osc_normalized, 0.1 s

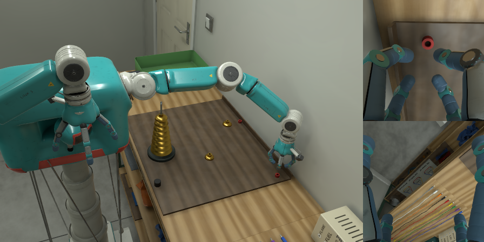R 352 51 453, 0 0 -100, 0 100 0, 126, tips 0 -73 123, 72 0 123, 0 72 123, -72 0 123. L 262 786 72, 0 0 -100, 72 -69 0, 36, tips 0 25 123, 24 0 123, 0 -24 123, -24 0 123. Base. Camera 1028 39 998, -75 30 -60, 35 94 3

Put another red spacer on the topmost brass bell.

[-0.002, 0.000, 0.001, 0.000, 0.000, 0.000, -1.00, 0.000, 0.000, 0.000, 0.000, 0.000, 0.000, 0.000, 0.000, 0.000, 0.000, 0.000, 0.000, 0.022, -0.019, -0.062, 0.000, 0.002, -0.014, 0.43, 0.000, 0.000, 0.000, 0.000, 0.000, 0.000, 0.000, 0.000, 0.000, 0.000, 0.000, 0.000, -0.002, 0.000, 0.000]
